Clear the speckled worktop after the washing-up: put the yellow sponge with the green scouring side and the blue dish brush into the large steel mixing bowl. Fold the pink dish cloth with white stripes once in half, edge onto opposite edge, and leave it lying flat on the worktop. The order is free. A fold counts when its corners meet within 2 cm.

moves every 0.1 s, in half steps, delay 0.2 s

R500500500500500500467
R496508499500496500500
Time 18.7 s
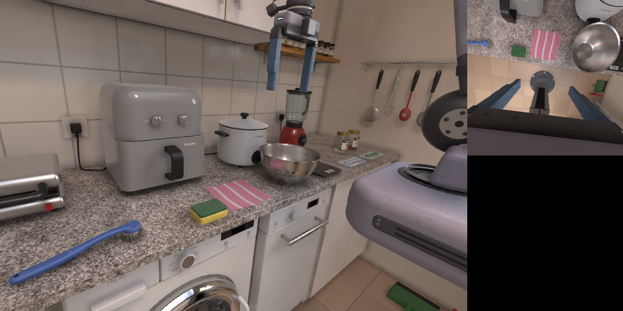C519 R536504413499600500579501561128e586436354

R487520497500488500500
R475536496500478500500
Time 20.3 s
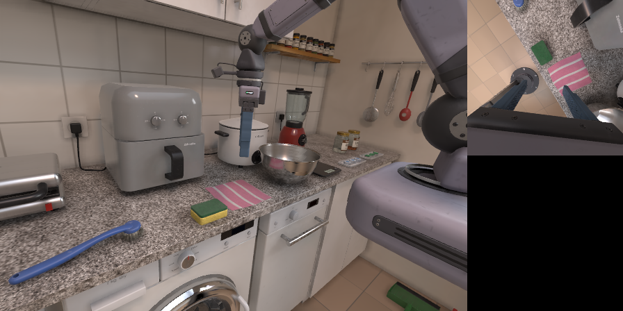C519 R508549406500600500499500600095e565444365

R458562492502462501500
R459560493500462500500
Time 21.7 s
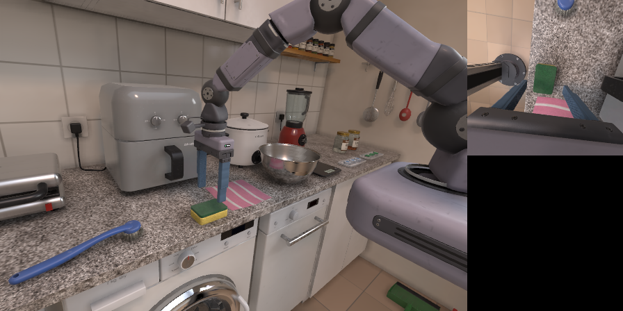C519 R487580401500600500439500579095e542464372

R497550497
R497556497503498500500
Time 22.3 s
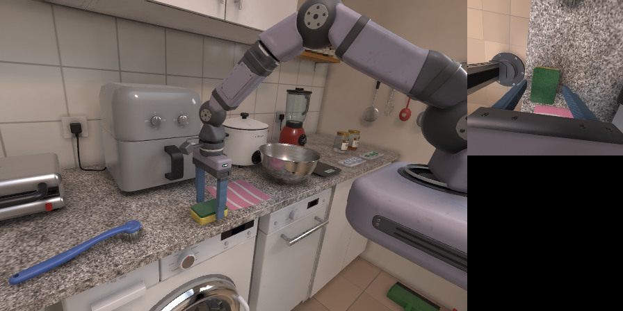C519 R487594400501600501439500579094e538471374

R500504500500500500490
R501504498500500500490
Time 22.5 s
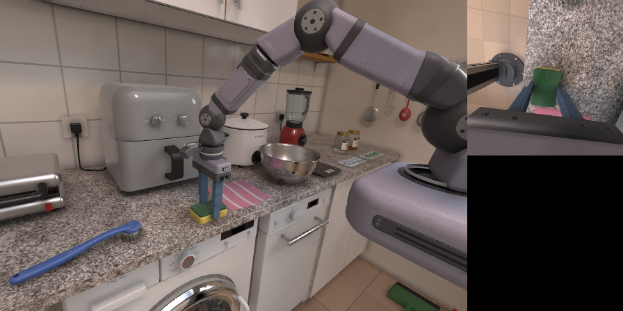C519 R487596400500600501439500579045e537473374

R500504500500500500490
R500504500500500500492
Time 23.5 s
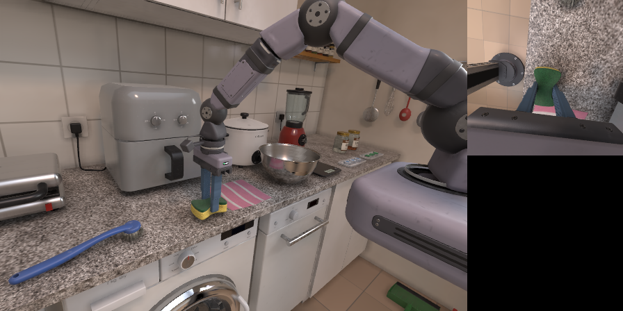C519 R488590401500600501439499579043e539470374

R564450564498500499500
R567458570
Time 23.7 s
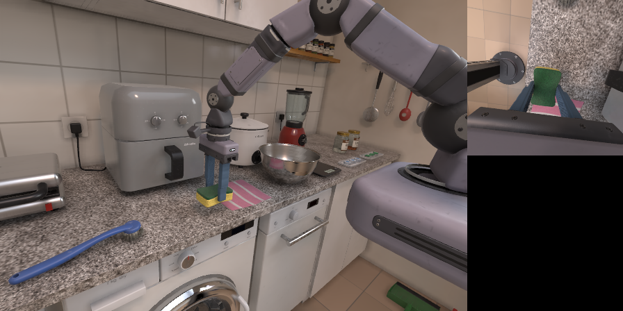C519 R492581406499600501439499579056e543464374

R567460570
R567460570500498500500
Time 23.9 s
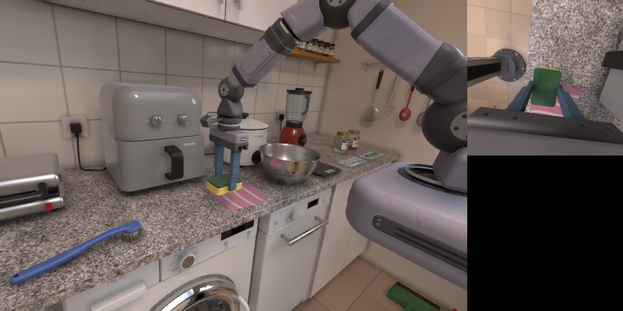C519 R499576413500600500439500579062e548461376

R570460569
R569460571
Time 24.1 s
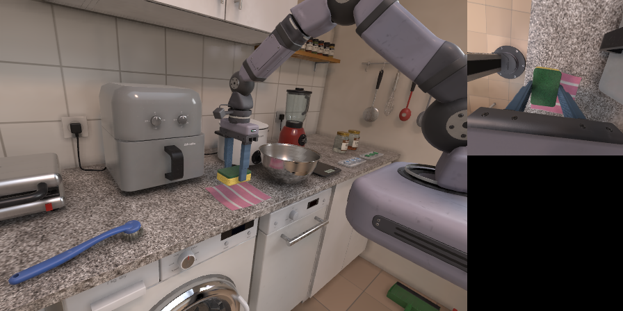C519 R506572421499600500439500579064e553458379

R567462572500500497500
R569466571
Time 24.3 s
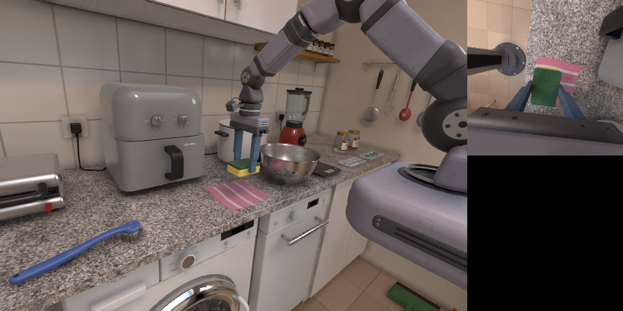C519 R514567429499600500438500578058e558456381

R570470572
R572474573501498498500
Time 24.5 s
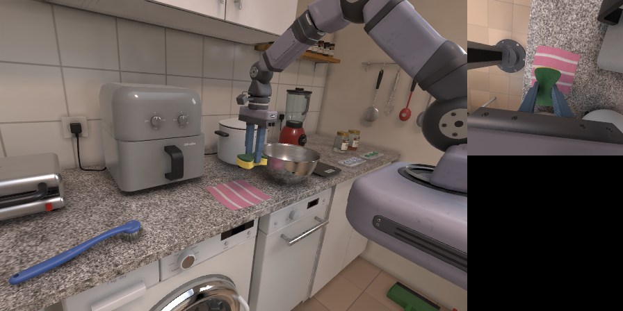C519 R521563437500600500438500578033e562455384

R572482573
R571488575
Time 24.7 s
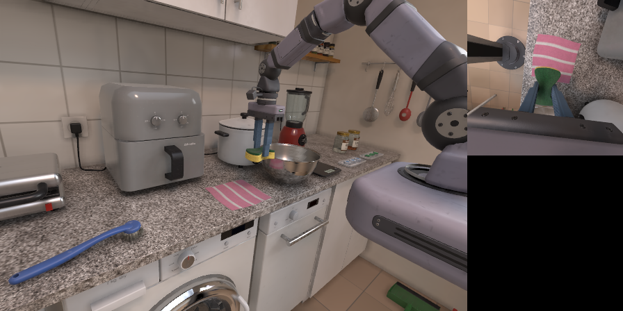C519 R529560445500600500438500578033e566456387

R572494576500500500500
R574498578
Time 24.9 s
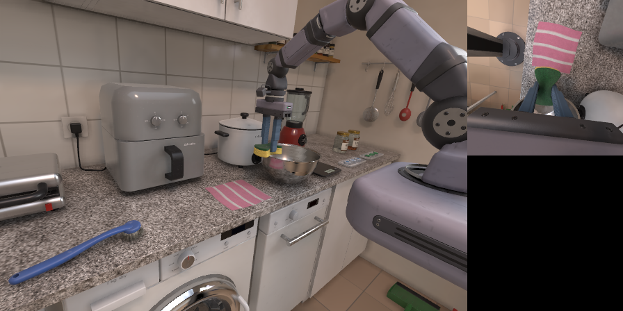C519 R537558454500600500437500578033e569457390

R575500576
R572500573
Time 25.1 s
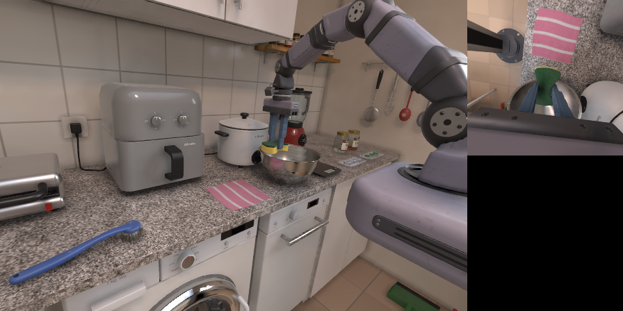C519 R545558462500600499437500578033e572460395

R566502568501498498500
R548508552
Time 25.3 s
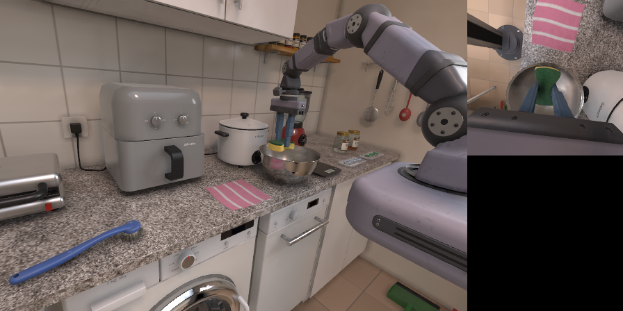C519 R553558471500600499437500578033e575464400

R529510531
R511506514
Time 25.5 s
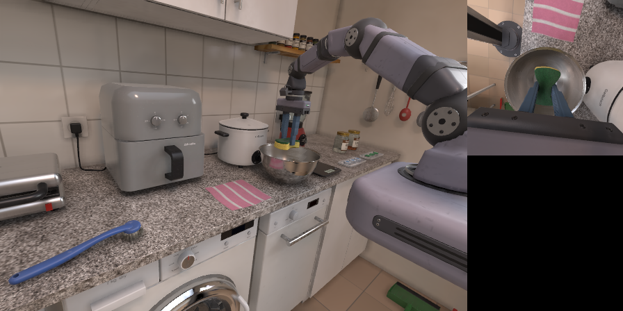C519 R560558478500600499436501577033e578470405

hold
R500500500
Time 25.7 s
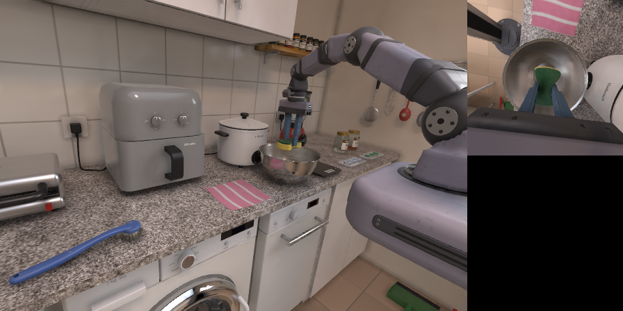C519 R562559481500600499436501577033e579474408

hold
R500504500
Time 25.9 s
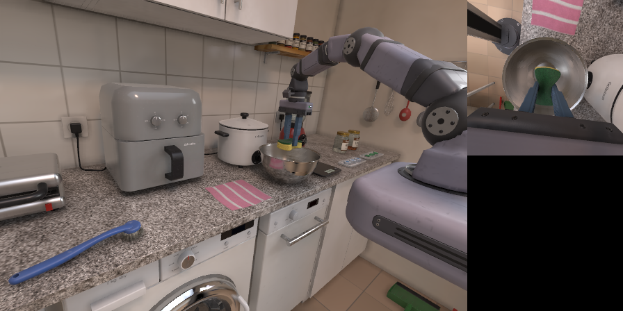C519 R562559481500600500436500577033e580474408

R500520500
R500542500
R499566502
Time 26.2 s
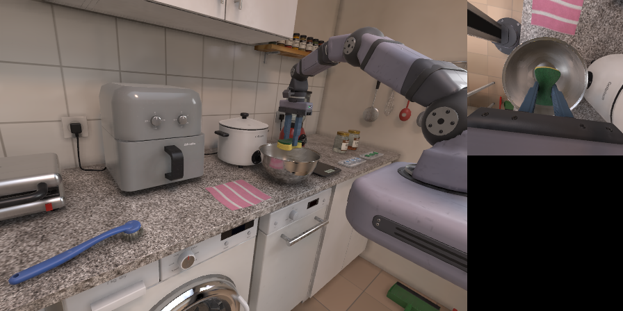C519 R562559481500600500436500577033e580474408

R499584502
R497592503
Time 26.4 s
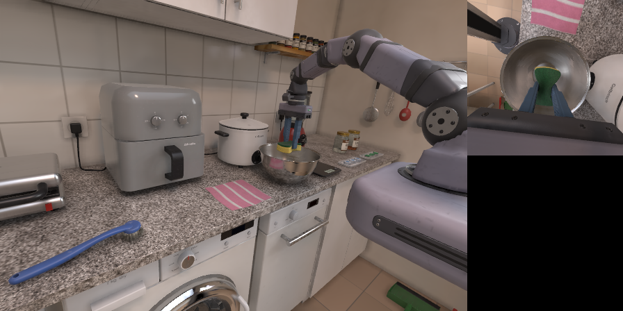C519 R562564481500600500436501577033e579476409

R497590503502500501500
R499578502
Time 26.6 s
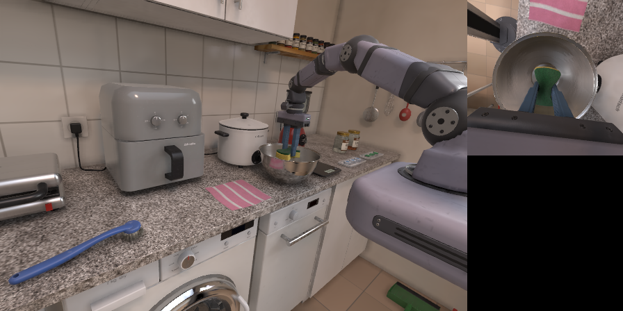C519 R562573481501600499436501577033e579479410

R500560500
R500546500
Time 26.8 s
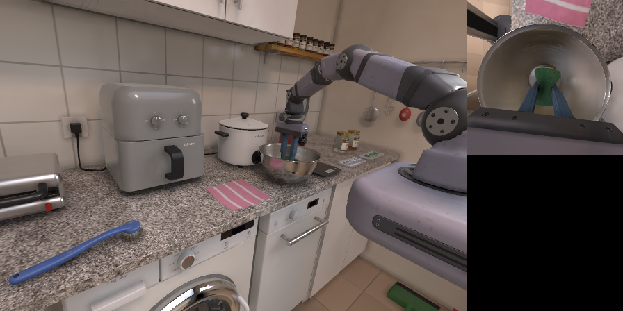C519 R562583481500600499436501577033e578484412

R499534502500500500540
R499518502500500500540
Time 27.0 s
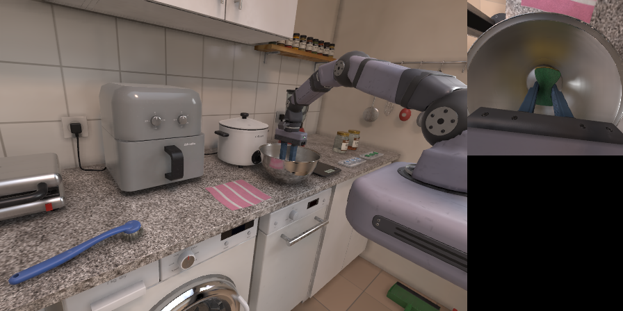C519 R562590481500600500436500577033e578488413

R500508500500500500533
hold
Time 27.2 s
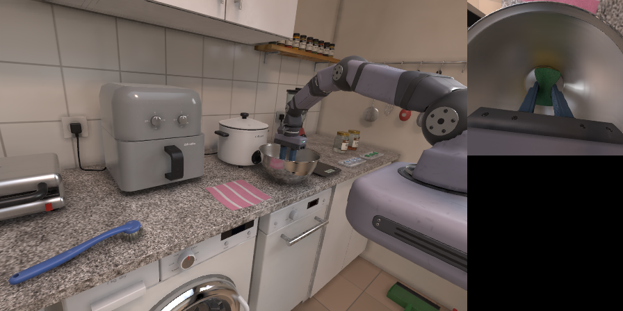C519 R562594481500600500437500577043e578490414

hold
hold
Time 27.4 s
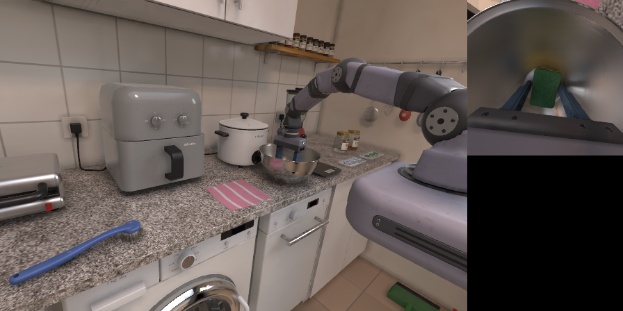C519 R562595481500600500437500577076e578491414

hold
R500480500
R498456499500500503500
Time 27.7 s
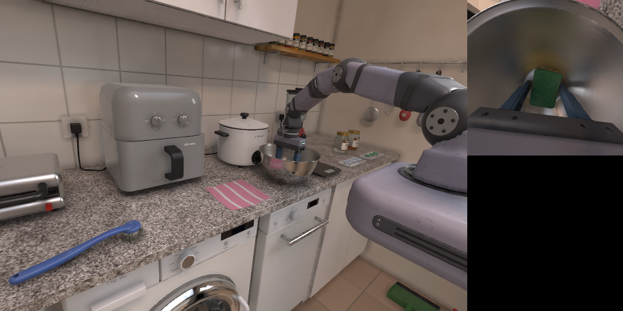C519 R562595481500600500437500577076e578491414

R498430499
R500412497499500502500
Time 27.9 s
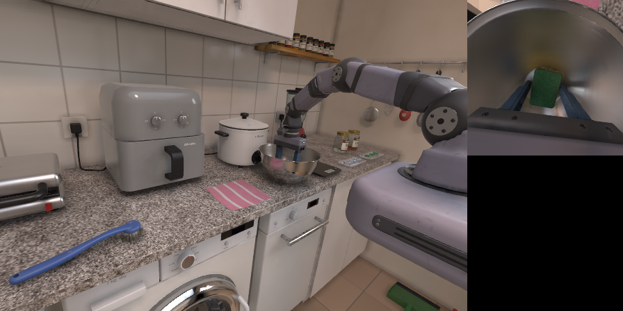C519 R562593481500600500437500577076e578490414

R495402496497498503500
R488402490499498504500
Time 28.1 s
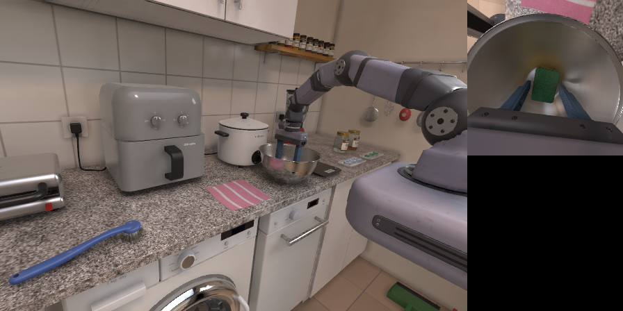C519 R561586481499600500436499577076e579485412

R470414473499500504500
R451430455498500506500
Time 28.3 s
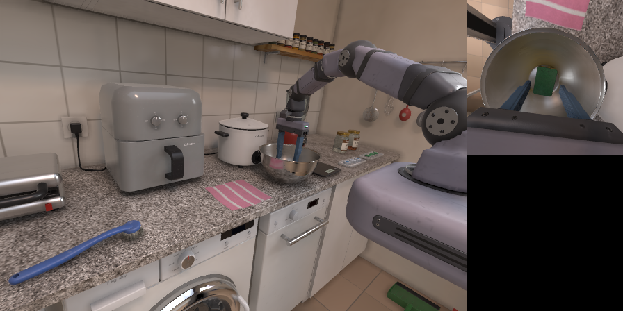C519 R561575481498600500436499577076e579480411

R434456442498498506500
R426480432499498504500
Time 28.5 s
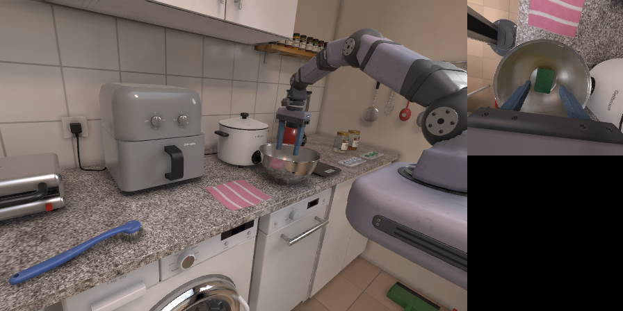C519 R558565478496600500436498577076e579473407

R423494430501498506500
R423500430499498507474
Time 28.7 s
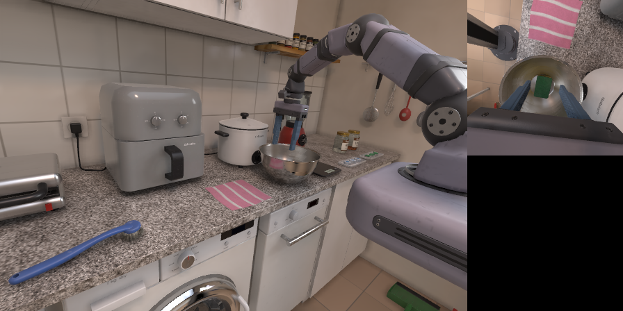C519 R551560472494600499435497576076e577467402

R423502430498498506500
R421504429498498506500
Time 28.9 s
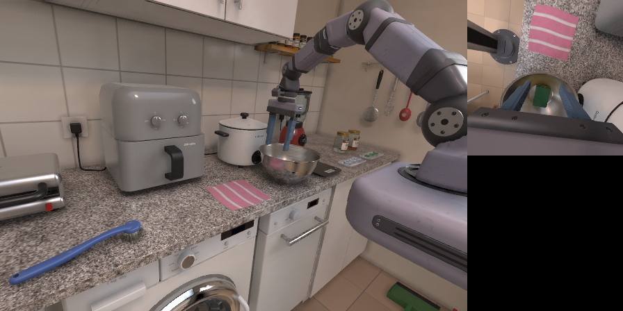C519 R543559464492600500435495576076e574462397

R421506429
R423506430499500504500
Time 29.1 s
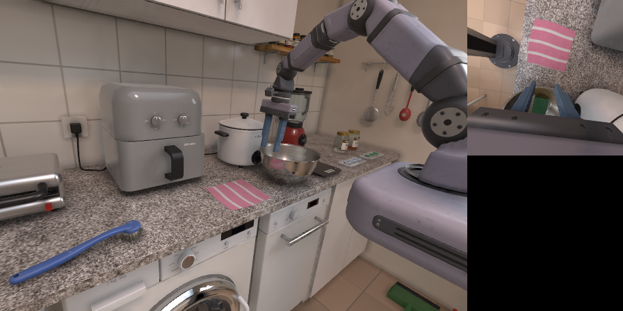C519 R534559456490599499435494576050e572458393

R423508433499500507500
R425510434499498507500
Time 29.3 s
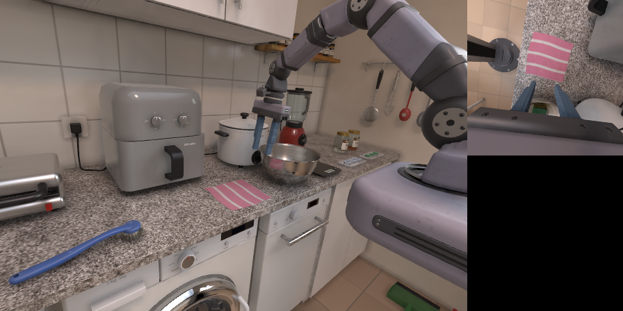C519 R526560448488599499434493575050e569456389

R424510431499498507500
R423510430
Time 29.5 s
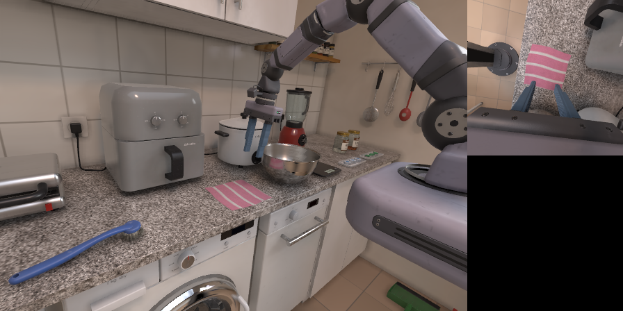C519 R518561440486599499435492575050e566455386

R423510430499498504500
R423512430498498506500
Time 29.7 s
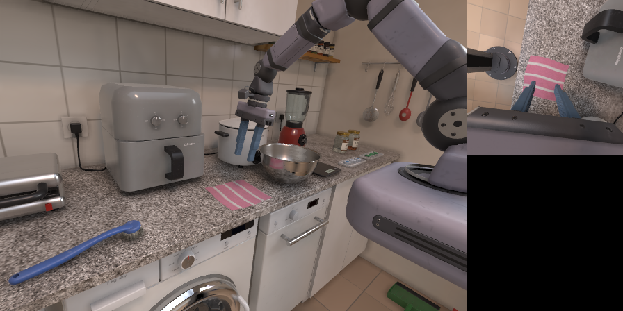C519 R509562433484599498434490575050e563454382

R423512433499498507500
R422510432499498507500
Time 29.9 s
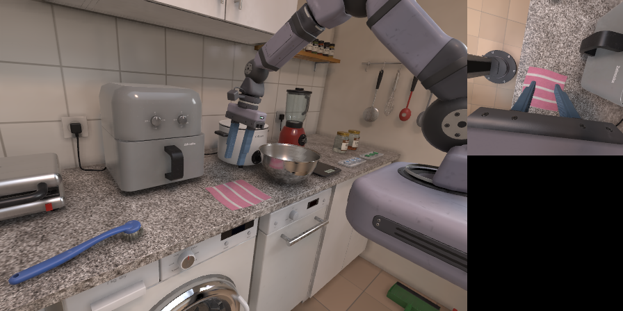C519 R501563425483598498434490574050e560454379

R423510430499498507500
R422510432
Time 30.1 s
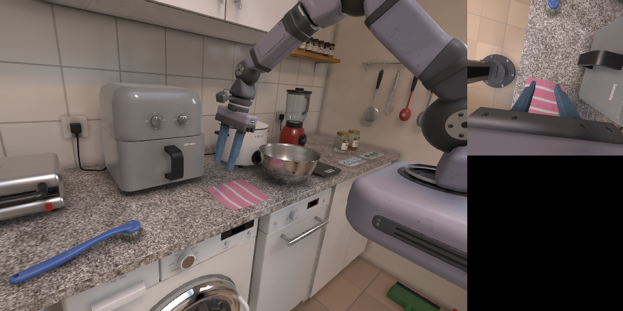C519 R493564417480598498434488574050e556454376

R423510430499500504500
R422510432499498507500
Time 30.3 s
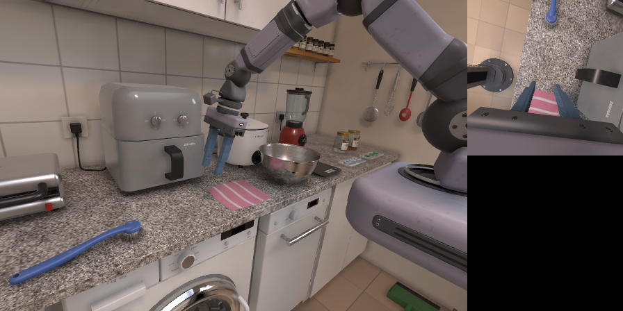C519 R484565409478598498434487574050e553455374

R423510430499498507500
R423510430499498507500
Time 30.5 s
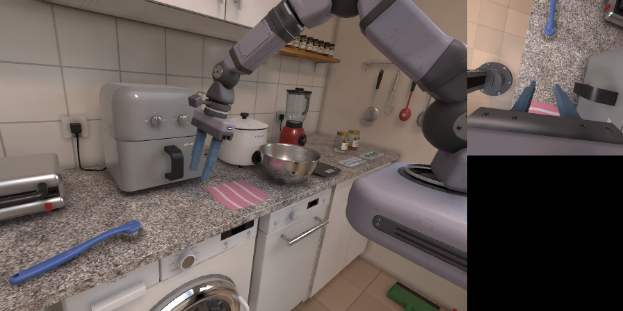C519 R476567401477597498434486574050e548457371

R423510433499498507500
R423510433
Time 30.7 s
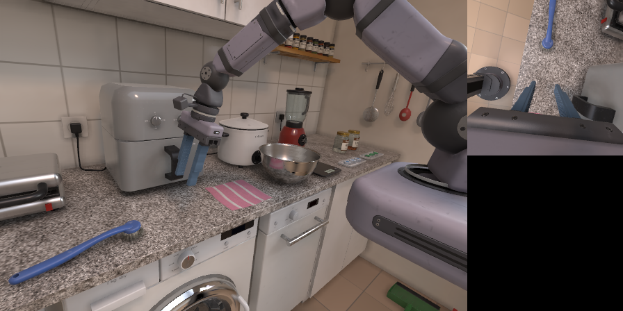C519 R467568393475597497434485573050e545459368

R424510431499500507500
R422510432499500507500
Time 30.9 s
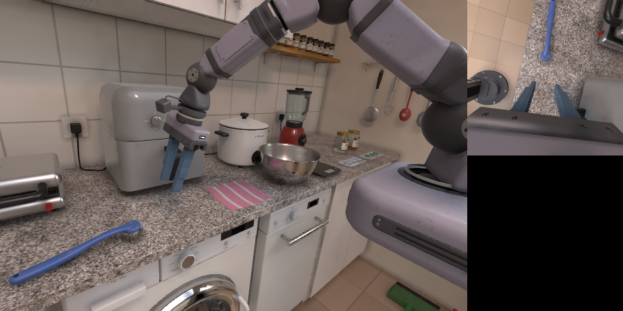C519 R459569386473596497433483573050e540462365

R422510432499498507500
R423512433
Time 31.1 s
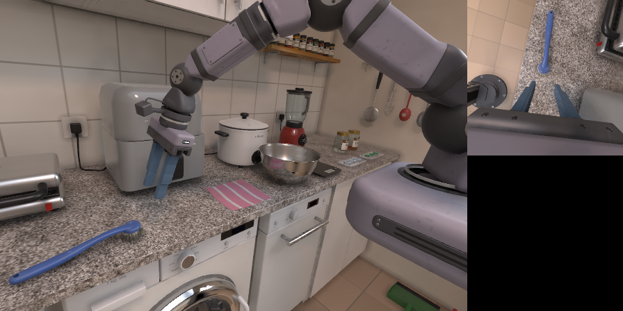C519 R451570378471596497434482573050e536466361

R431522439501498506500
R442532448499498507500
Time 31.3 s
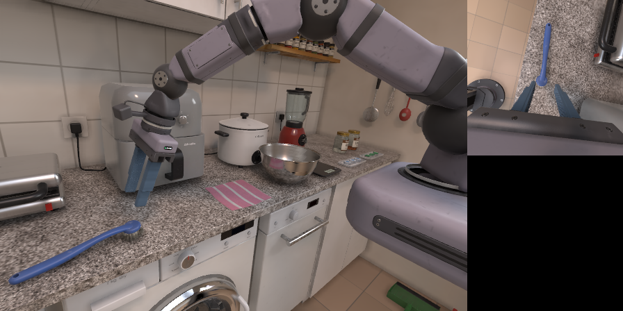C519 R442571370469595496434481572050e532471358

R464538468
R486536489
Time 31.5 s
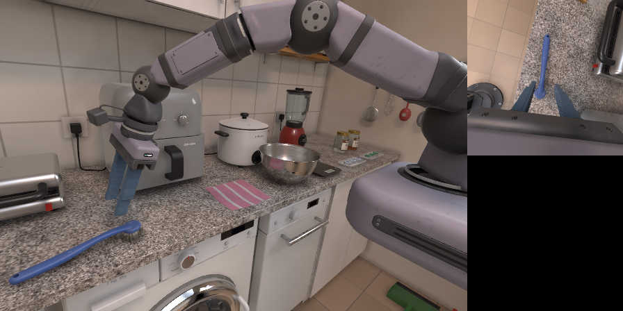C519 R434574363468595496433480572050e528477355

R498522499
hold
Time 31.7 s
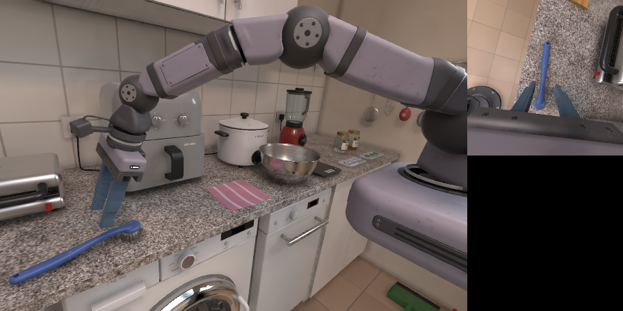C519 R430578359466594496433479572050e525483353

hold
hold
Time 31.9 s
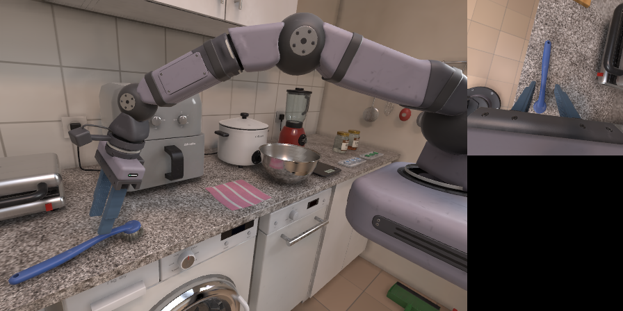C519 R430581358466594496434479572050e524485353

R493516499497500500500
R485534496
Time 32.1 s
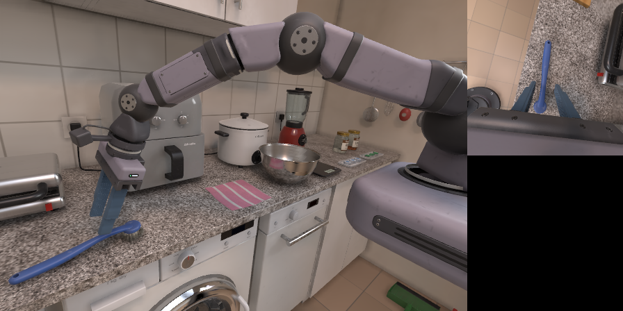C519 R430581358466594496434479572050e525484353

R484548495494500501500
R482550493494500501500
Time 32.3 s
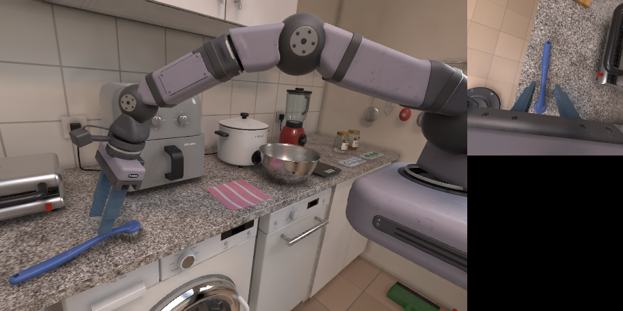C519 R429582358465594495434479572050e524486353

R484546495494500501500
R487536494496500502460
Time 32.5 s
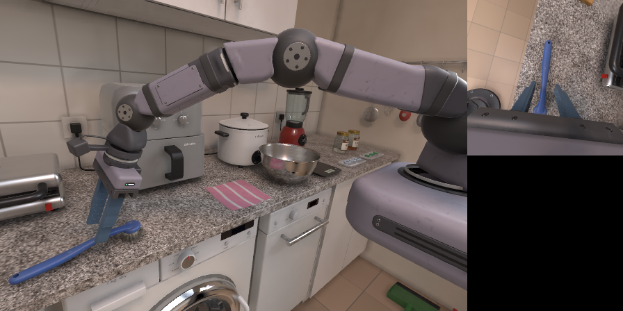C519 R428587358466594493434481572050e522491354

R491524498497500503460
R496514499499500502460
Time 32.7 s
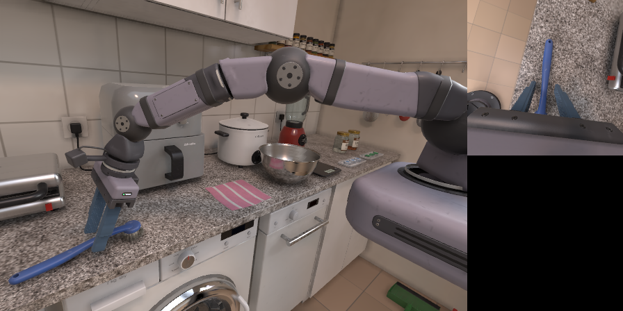C519 R426592357466594491433482573050e521498354

R500508500500500500482
R500508500
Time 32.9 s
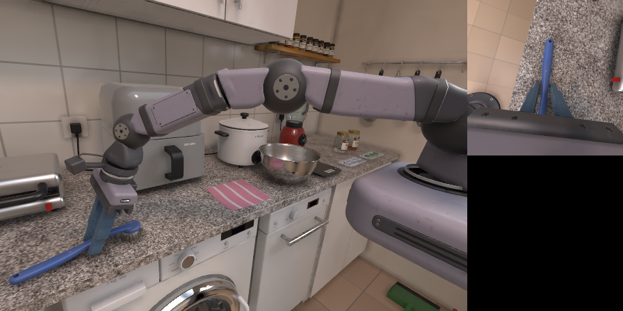C519 R425595357465593490434483573018e521501354

hold
hold
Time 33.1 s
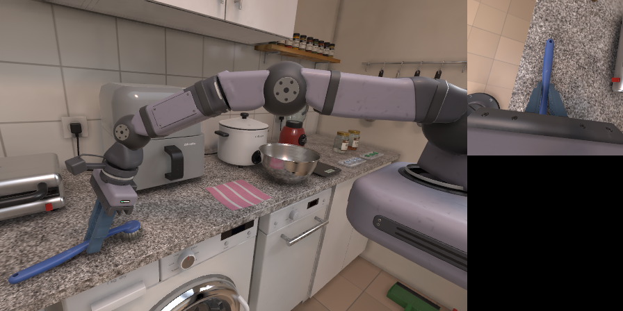C519 R425595357464593490434482573018e521502354

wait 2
R500486500
R502464501
R506430505
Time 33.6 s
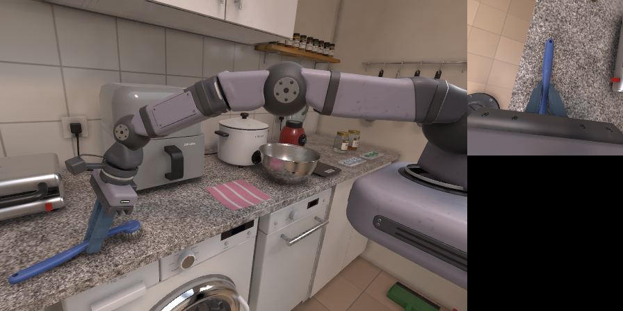C519 R425595357465593490434482573018e521502354

R517412514
R533410529499504502500
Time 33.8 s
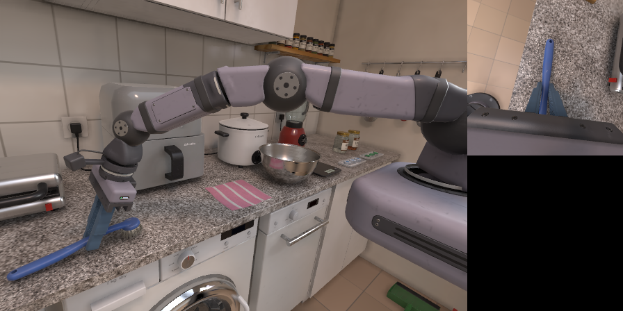C519 R424592357465593490434483573018e521499354

R550424543497508503500
R563444556495512506500
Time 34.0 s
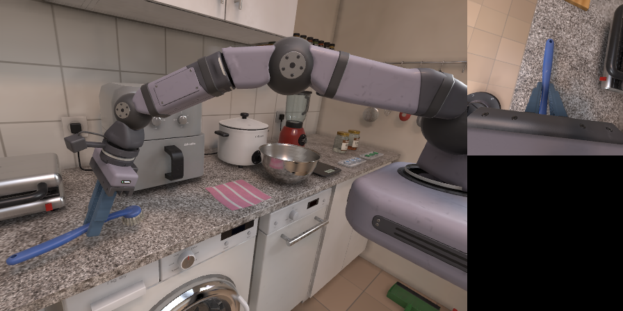C519 R426582358464593490434482573018e523491355

R571462565495514506500
R577472567495514506500
